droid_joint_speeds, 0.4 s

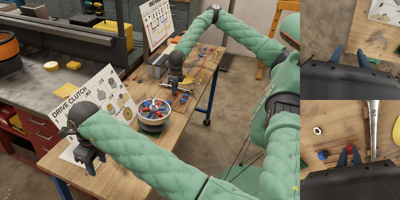R joints 109 28 -103 118 -78 78 -92, 611 28 40, 0 0 -100, -2 -100 0, 17. L joints -1 104 12 97 105 -98 10, 612 724 198, 0 0 -100, 0 -100 0, 46. Torso joints 505. Base. Camera 253 1045 807, 36 -70 -61, -90 -44 -2

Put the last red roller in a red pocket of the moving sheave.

[0.12, -0.12, 0.05, -0.10, 0.17, 0.04, 0.59, 1.00, 0.00, 0.00, 0.00, 0.00, 0.00, 0.00, 0.00, 0.58, -0.004, 0.000, 0.000, 0.000]
